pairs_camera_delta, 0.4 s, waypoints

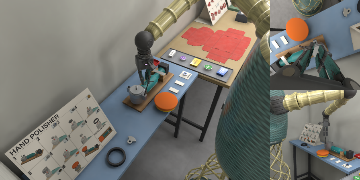R 51 -59 1065, 4 71 70, -97 19 -14, 16. Base. Camera 929, -4 -71 -71

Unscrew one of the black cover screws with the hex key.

position x=-1 y=+1 z=-1 rotation rx=+1.9 ry=+34.6 rz=+34.4
